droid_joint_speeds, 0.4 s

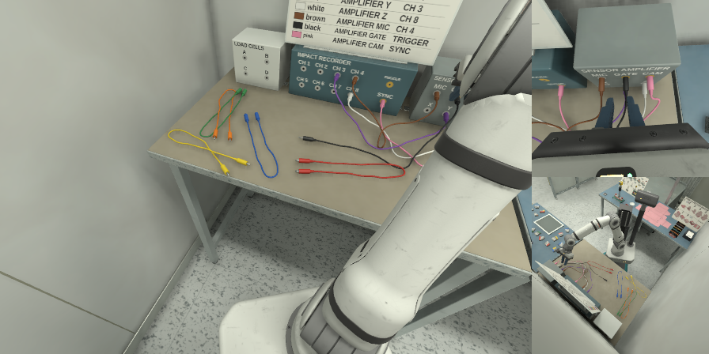R joints 51 14 94 16 44 -31, 471 -445 130, 45 -25 -86, -48 -88 1, 22. Torso joints 307. Base. Head -10 49. Camera 0 136 475, 64 -11 -76, -17 -98 0

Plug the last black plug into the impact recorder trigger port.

[-0.12, -0.31, 0.45, 0.49, 0.23, -1.20, 0.80, 0.000, 0.000, 0.000, 0.000, 0.00, 0.00]
